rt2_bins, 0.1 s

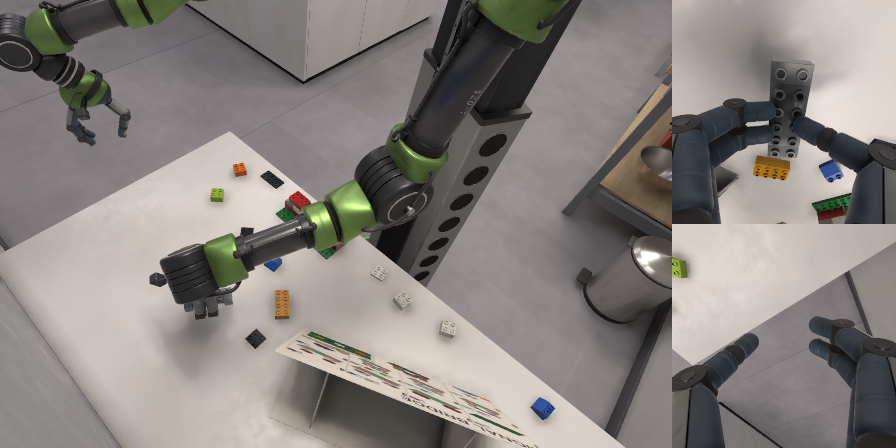R 646 -227 963, -1 0 -100, 100 1 -1, 46, tips 0 -33 146, 12 31 146, -12 31 146. L 504 175 839, 1 0 -100, -10 -99 0, 15, tips 0 16 129, 12 -15 131, -12 -15 131. Base. Camera 464 594 1629, -28 -53 -80, -94 34 11

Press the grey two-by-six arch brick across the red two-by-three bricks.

0 128 128 128 128 128 128 161 128 128 128 128 128 128 128 128 128 111 118 132 128 128 113 255 128 127 128 128 129 128 128 128 128 128 128 128
